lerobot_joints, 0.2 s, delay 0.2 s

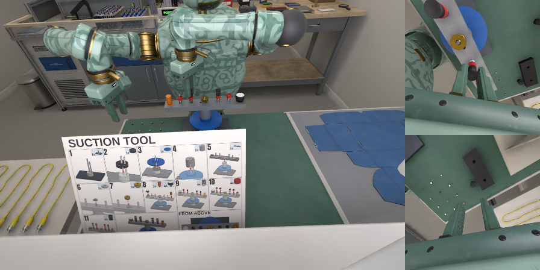R joints 134 53 -101 104 -113 123 -62, 499 -273 211, -1 -1 -100, 94 -34 0, 30. L joints 129 4 -86 103 -101 109 -65, 377 -56 205, 0 0 -100, 77 -64 0, 17. Torso joints 196. Base. Camera 986 -5 577, -72 -2 -70, 2 100 -5
{"right_j1.pos": 134.0, "right_j2.pos": 53.0, "right_j3.pos": -100.5, "right_j4.pos": 104.2, "right_j5.pos": -112.9, "right_j6.pos": 122.9, "right_j7.pos": -61.8, "right_grip.pos": 27, "left_j1.pos": 129.3, "left_j2.pos": 3.7, "left_j3.pos": -86.1, "left_j4.pos": 102.6, "left_j5.pos": -100.6, "left_j6.pos": 109.3, "left_j7.pos": -65.0, "left_grip.pos": 16, "t1.pos": 195.5, "forward.pos": 0.0, "left.pos": 0.0, "turn_left.pos": 0.0}

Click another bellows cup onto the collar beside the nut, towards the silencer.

{"right_j1.pos": 134.0, "right_j2.pos": 52.9, "right_j3.pos": -100.5, "right_j4.pos": 104.2, "right_j5.pos": -112.9, "right_j6.pos": 122.8, "right_j7.pos": -61.9, "right_grip.pos": 27, "left_j1.pos": 128.9, "left_j2.pos": 3.6, "left_j3.pos": -86.4, "left_j4.pos": 102.7, "left_j5.pos": -100.9, "left_j6.pos": 108.9, "left_j7.pos": -64.8, "left_grip.pos": 16, "t1.pos": 195.5, "forward.pos": 0.0, "left.pos": 0.0, "turn_left.pos": 0.0}
